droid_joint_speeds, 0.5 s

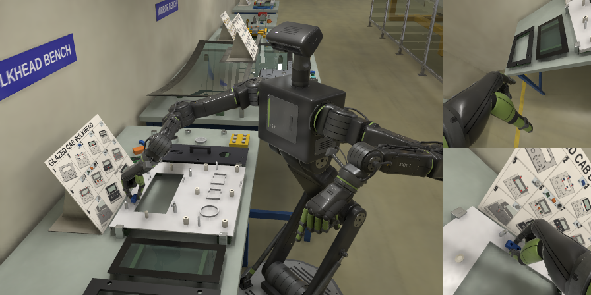R joints 75 25 -79 78 39 -92 89, 618 -175 67, 0 0 -100, 77 -63 0, 3, tips 17 34 124, 17 58 126, 6 45 62, -10 43 56, -22 42 51. L joints 107 104 -91 116 91 -68 4, 370 457 197, 1 0 -100, -99 17 -1, 71, tips 15 13 123, 16 -104 124, 6 -43 74, -10 -40 66, -21 -39 60. Torso joints 433. Base. Camera 1038 1034 846, -49 -75 -43, -83 55 -1

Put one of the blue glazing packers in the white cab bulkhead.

[-0.01, 0.01, 0.00, 0.01, -0.01, 0.01, 0.01, 1.00, 0.000, 0.000, 0.000, 0.000, 0.000, 0.000, 0.000, 0.000, 0.000, 0.000, 0.000, 0.000, 0.000, 0.000, 0.000, 0.00, 0.00, 0.00, 0.00, 0.00, 0.00, 0.00, 0.26, 0.000, 0.000, 0.000, 0.000, 0.000, 0.000, 0.000, 0.000, 0.000, 0.000, 0.000, 0.000, 0.000, 0.000, 0.000, 0.000, 0.000, 0.000, 0.000]
